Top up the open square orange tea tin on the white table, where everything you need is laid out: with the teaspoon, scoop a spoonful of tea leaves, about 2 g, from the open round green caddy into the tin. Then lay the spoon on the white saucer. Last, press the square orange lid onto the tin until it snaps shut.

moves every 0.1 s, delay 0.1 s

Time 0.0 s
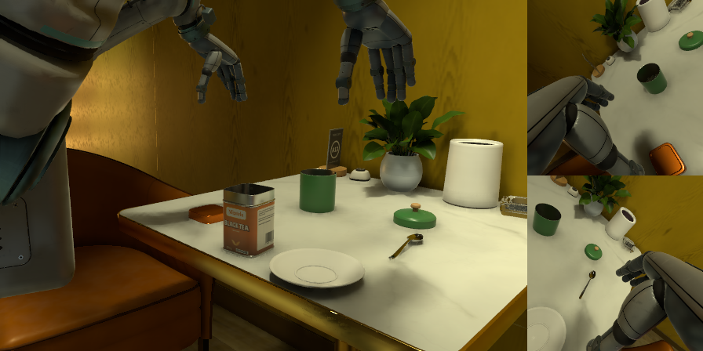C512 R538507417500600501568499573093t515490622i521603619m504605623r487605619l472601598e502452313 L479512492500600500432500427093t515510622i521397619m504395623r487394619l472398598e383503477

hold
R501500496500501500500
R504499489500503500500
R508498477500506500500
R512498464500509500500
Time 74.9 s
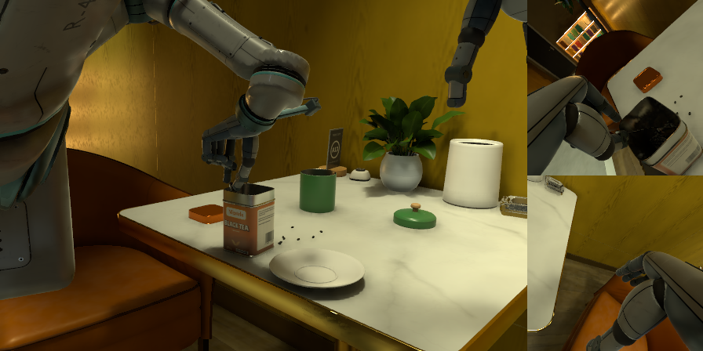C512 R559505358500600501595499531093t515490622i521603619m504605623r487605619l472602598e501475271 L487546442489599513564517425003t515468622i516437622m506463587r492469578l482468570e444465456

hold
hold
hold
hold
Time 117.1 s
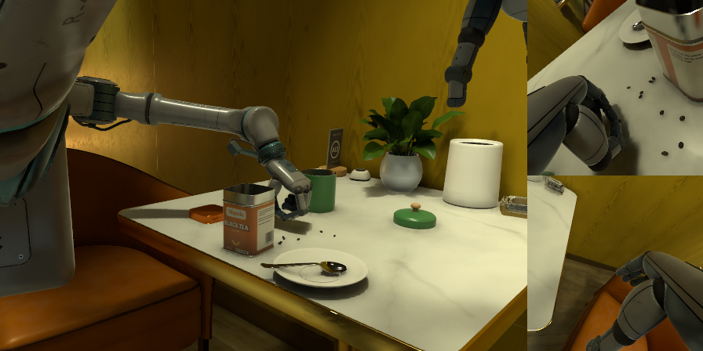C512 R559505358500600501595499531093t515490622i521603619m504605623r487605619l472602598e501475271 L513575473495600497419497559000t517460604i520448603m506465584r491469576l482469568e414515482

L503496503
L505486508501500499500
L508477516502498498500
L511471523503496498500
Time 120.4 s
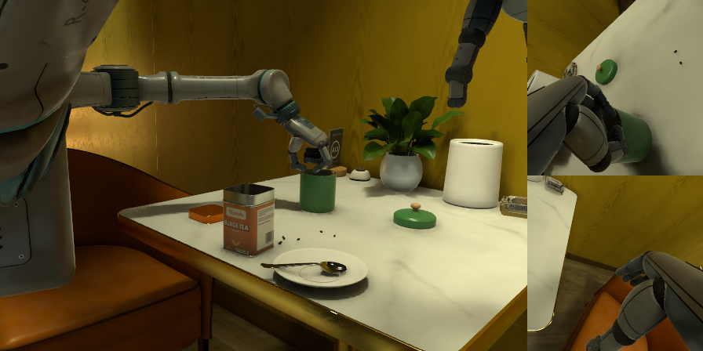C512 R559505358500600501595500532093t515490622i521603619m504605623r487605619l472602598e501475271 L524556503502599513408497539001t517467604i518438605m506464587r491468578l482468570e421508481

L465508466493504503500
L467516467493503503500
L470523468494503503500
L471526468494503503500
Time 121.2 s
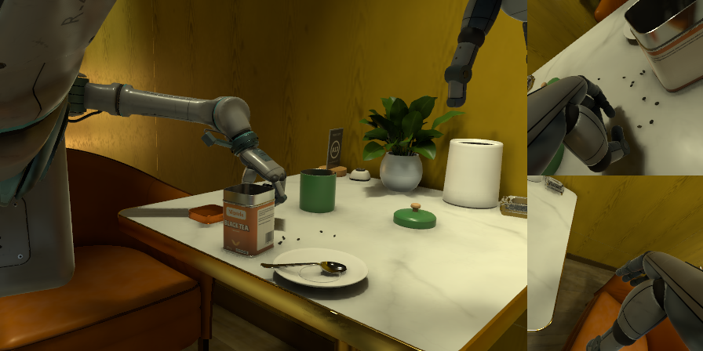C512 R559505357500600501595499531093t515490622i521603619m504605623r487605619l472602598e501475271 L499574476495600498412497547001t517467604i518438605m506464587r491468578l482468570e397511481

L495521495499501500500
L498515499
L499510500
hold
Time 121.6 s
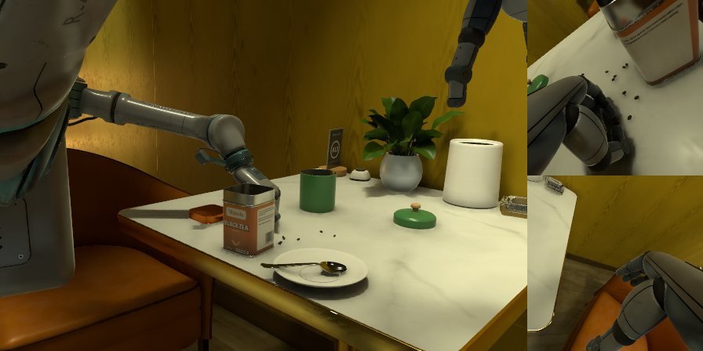C512 R559505358500600501595499531093t515490622i521603619m504605623r487605619l472602598e501475271 L498580474495600497412497547001t517467604i519438604m506464587r491468578l482468570e397512481

hold
hold
Li499499502
Li499498502
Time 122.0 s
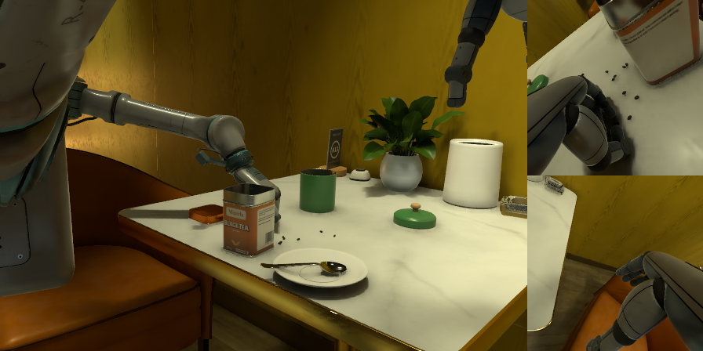C512 R559505357500600501595499531093t515490622i521603619m504605623r487605619l472602598e501475271 L498580474496600497412498547001t517467604i519438604m506464587r491468578l482468570e397512481

hold
L498502501
hold
Li499498502
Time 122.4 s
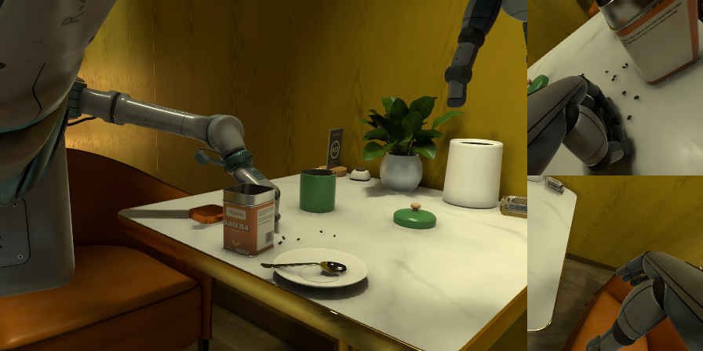C512 R559505357500600501595499531093t515490622i521603619m504605623r487605619l472602598e501475271 L497580474496600497412498547001t517467604i518438604m506464587r491468578l482468570e396512481

Lt500496500i500501501
L499501501t500497499i500502500m500500499r500501498l501500499
Lt501496498i501504499m500502496r500501496l502501496
Lt501497498i501504498
Lt500497499m500502496r500501496l502501496
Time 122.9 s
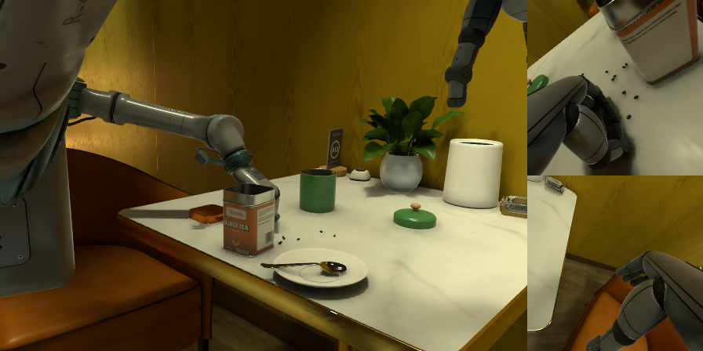C512 R559505358500600501595499531093t515490622i521603619m504605623r487605619l472602598e501475271 L497580474495600497412497547000t518463603i519440604m507465584r491469576l482469568e396512481

Li500502499m500502496r500501496l501501496
L500499500t500498500i500502500m500502496r500501496l501501496
Lt500502501i500500501m500500499r500500499l501500500
L500500500m500499503r500499503l499499505
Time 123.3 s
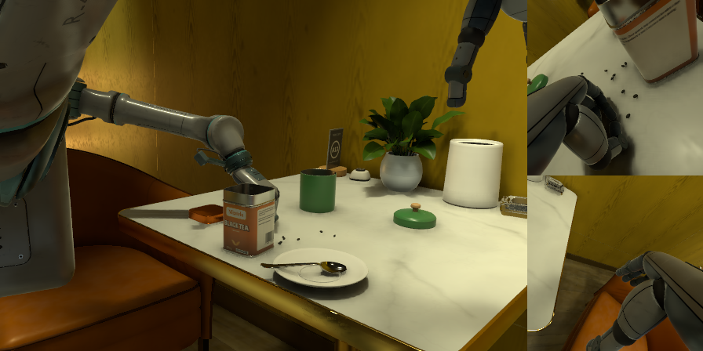C512 R559505358500600501595499531093t515490622i521603619m504605623r487605619l472602598e501475271 L497580474495600497412497547000t518460602i519443602m507467580r492470572l483470563e396512481

L500501500t500502501m500498505r500499503l499499505
Lm500499503r500499503l499499504
Lm500499503r500499502l500499502
Li499499501m500499503r500500502l500499502
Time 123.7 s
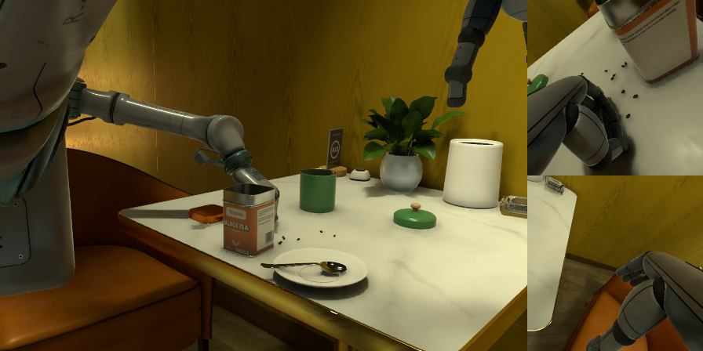C512 R559505358500600501595499531093t515490622i521603619m504605623r487605619l472602598e501475271 L497580474495600497412497547000t518462604i519442603m507465585r492469577l482468568e396512481

Ll500499502
Lm500499502l500499502
hold
Lt500495500i501504499
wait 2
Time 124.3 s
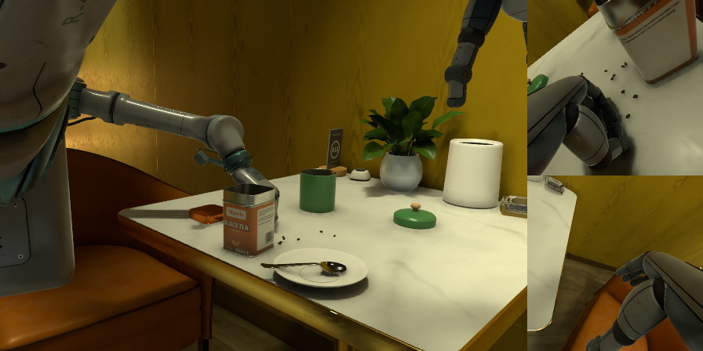C512 R559505358500600501595499531093t515490622i521603619m504605623r487605619l472602598e501475271 L497580474495600497412497547000t518460604i519444603m507464587r492469578l482468570e396512481

Li500504499
Li500504499
hold
Lt500502500i500501499
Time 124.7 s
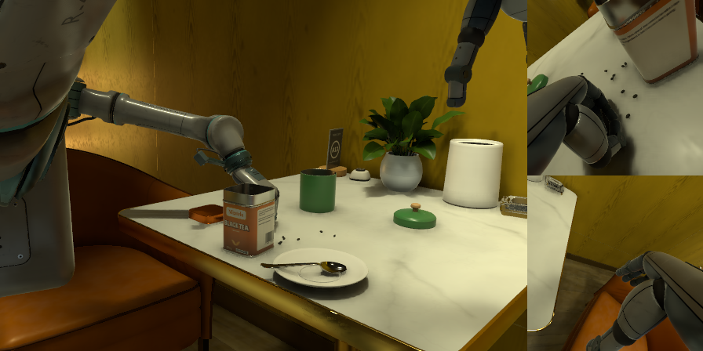C512 R559505357500600501595499531093t515490622i521603619m504605623r487605619l472602598e501475271 L497580474495600497412497547000t518458604i520447603m507464587r492469578l482468570e396512481

Lm500500499r500500498l501500500
Lt500501500m500500498l501500499
hold
Lr500501498
Lm500500499
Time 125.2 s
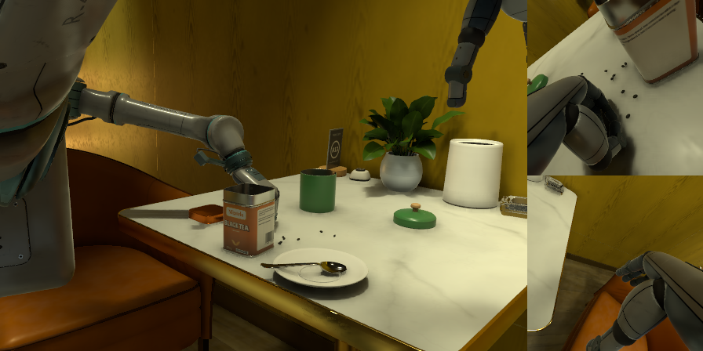C512 R559505358500600501595499531093t515490622i521603619m504605623r487605619l472602598e501475271 L497580474495600497412497547000t518460603i520447602m507464585r492469576l482468569e396512481

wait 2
L500497500
L501494500
L502491500
L501490500
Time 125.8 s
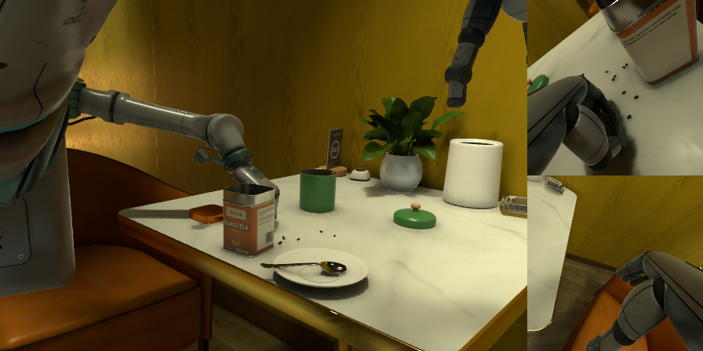C512 R559505358500600501595499531093t515490622i521603619m504605623r487605619l472602598e501475271 L497579475495600497412497547000t518460604i520447602m507464584r492469576l482468569e396512481

L500491500
L500493500
L501495500
hold
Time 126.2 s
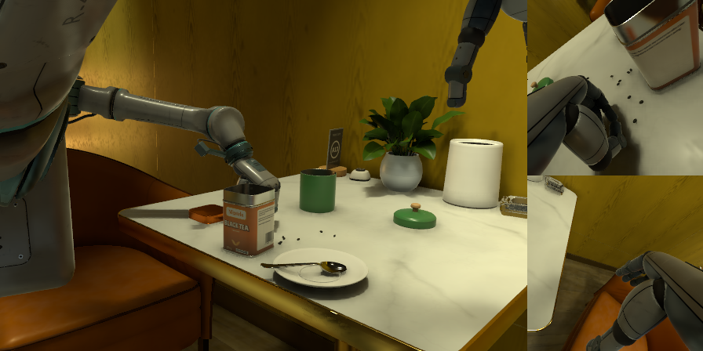C512 R559505358500600501595499531093t515490622i521603619m504605623r487605619l472602598e501475271 L497575475495600497412497547000t518460604i520447602m507464584r492469576l482468569e396511481

L500500500
hold
L500500501
L502495503
L506488506
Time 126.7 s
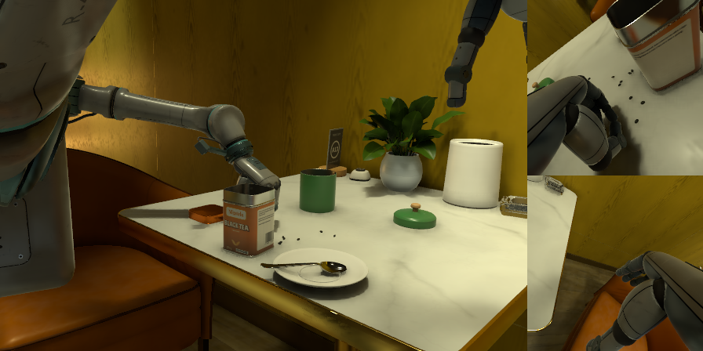C512 R559505358500600501595499531093t515490622i521603619m504605623r487605619l472602598e501475271 L498574475495600497412497547000t518460604i520447602m507464584r492469576l482468569e396511481

L511482511500499499500
L516478517501498499500
L522478524504498498500
L527479530505498498500
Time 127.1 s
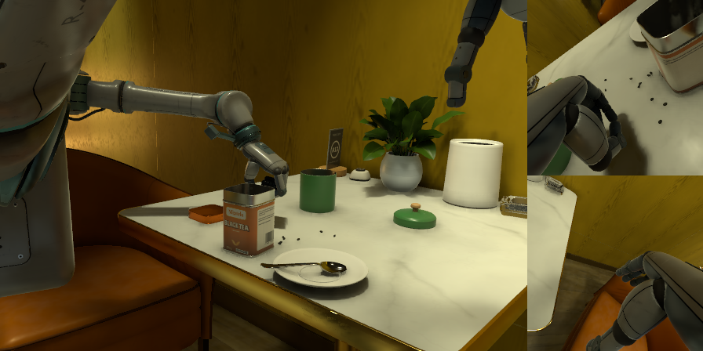C512 R559505358500600501595499531093t515490622i521603619m504605623r487605619l472602598e501475271 L505565483497600499411498545000t518460604i520447602m507464584r492469576l482468569e402510482

L530479532505497498500
L531480531506497497500
L531485530506497497500
L530490530506496497500
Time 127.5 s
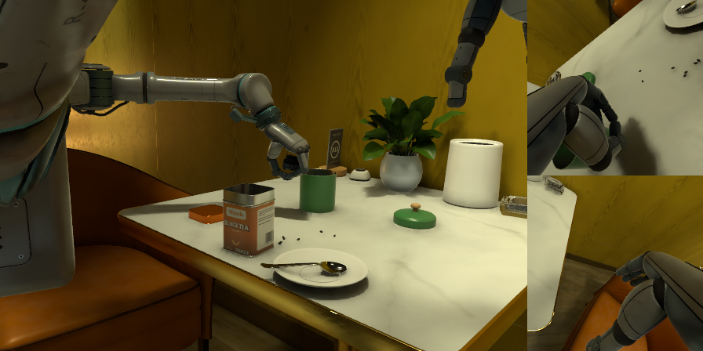C512 R559505358500600501595499531093t515490622i521603619m504605623r487605619l472602598e501475271 L518557497500600507409497541000t518460604i520447602m507464584r492469576l482468569e415507482

L530496531506496497500
L530500531506497497500
L525503524505498498500
L517502517504498498500
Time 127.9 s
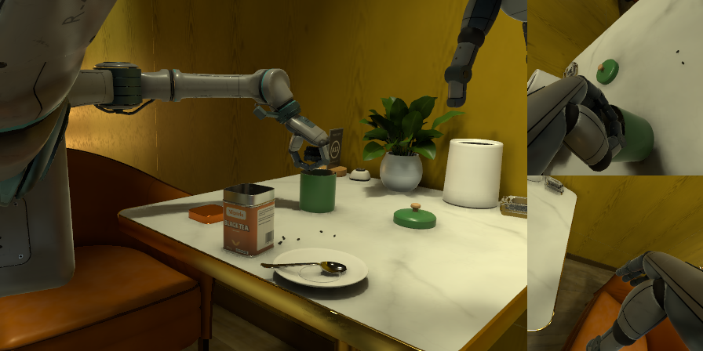C512 R559505358500600500595499531093t515490622i521603619m504605623r487605619l472602598e501475271 L530556510503599514407498537000t518460604i520447602m507464584r492469576l482468569e430507479

L509501509
hold
hold
hold
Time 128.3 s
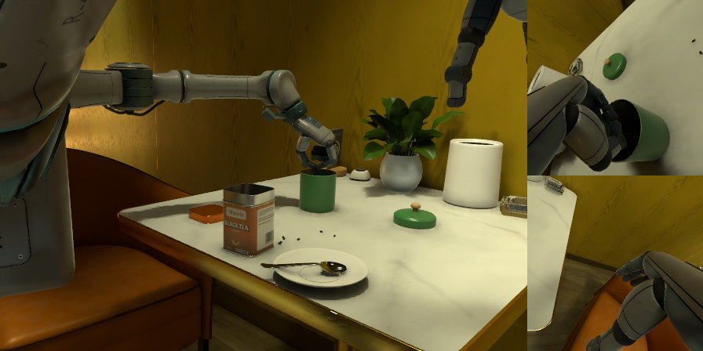C512 R559505358500600501595499531093t515490622i521603619m504605623r487605619l472602598e501475271 L533556512504599516407498536000t518460604i520447602m507464584r492469576l482468569e433507478

Lt500501500
Lt500503501i500496501m499500501r499500500l500500501
Lt500505502i499492502m499500502r499499501l500500502
Lt500505500i499491502
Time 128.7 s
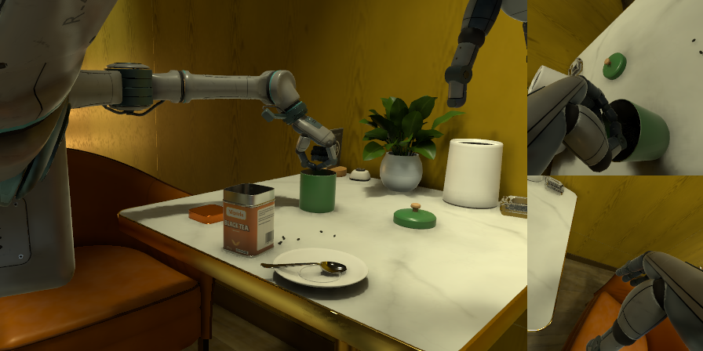C512 R559505358500600501595499531093t515490622i521603619m504605623r487605619l472602598e501475271 L533556512504599516407498536000t518463605i520444603m506464585r491469577l482468569e433507478

hold
hold
hold
hold
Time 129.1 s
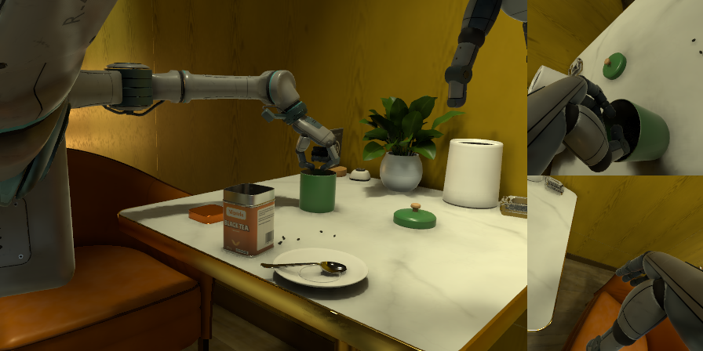C512 R559505358500600501595499531093t515490622i521603619m504605623r487605619l472602598e501475271 L533556512504599516407498536000t518466604i519438604m506464586r491468578l482468570e433507478

Lt500501500
hold
L496500496500499500500
L488500490498497500500
L479499480496494501500
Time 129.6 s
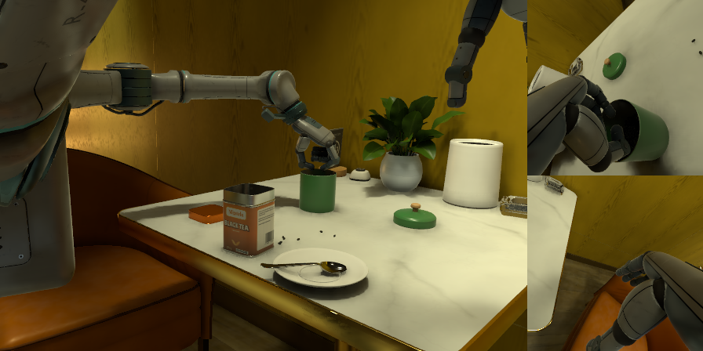C512 R560505358500600501595500531093t515490622i521603619m504605623r487605619l472602598e501475271 L531556511504599516406498535000t518467604i519438604m506464586r491468578l482468570e428507479

L470498470495492501500
L465500464494491502500e452502507
L463505462493491502500
L466512464494492502500
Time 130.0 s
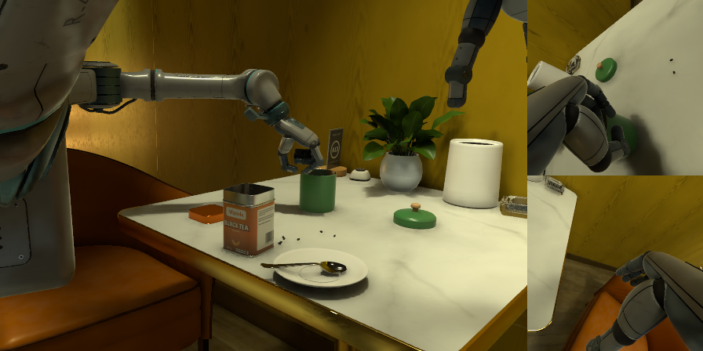C512 R559505357500600501595499532093t515490622i521603619m504605623r487605619l472602598e501475271 L518556497501600509403499523001t518467604i519438604m506464586r491468578l482468570e408508482

L468519466494493502500
L468523466494493502500
L469522466494492501500
L473521470495493501500
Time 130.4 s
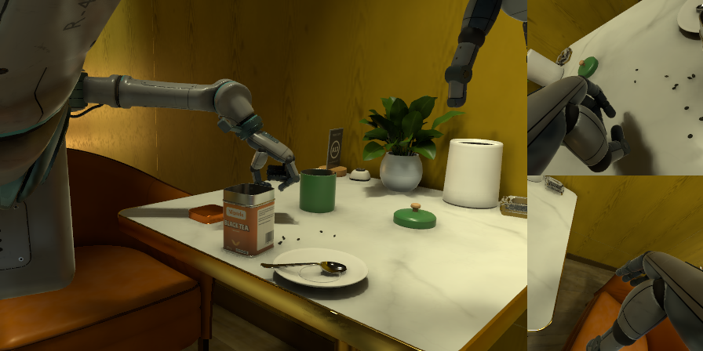C512 R559505358500600501595500532093t515490622i521603619m504605623r487605619l472602598e501475271 L503564481498600501401498511001t518467604i519438604m506464586r491468578l482468570e393509480

L477524476496496501500
L484526483498498501500
L492524490
L496520495
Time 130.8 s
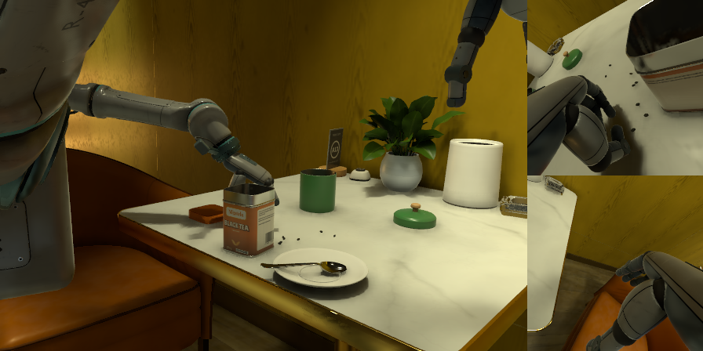C512 R559505358500600501595499531093t515490622i521603619m504605623r487605619l472602598e501475271 L495575471498600496400498505001t518467604i519438604m506464586r491468578l482468570e387510479

L499513498
L500508500
L500503500
hold
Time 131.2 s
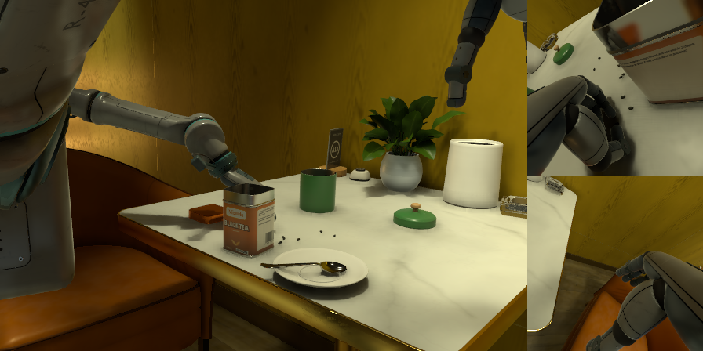C512 R559505358500600501595499531093t515490622i521603619m504605623r487605619l472602598e501475271 L494580471498600496400498505000t518467604i519438604m506464586r491468578l482468570e387511479

Li499499501
hold
hold
L500501501
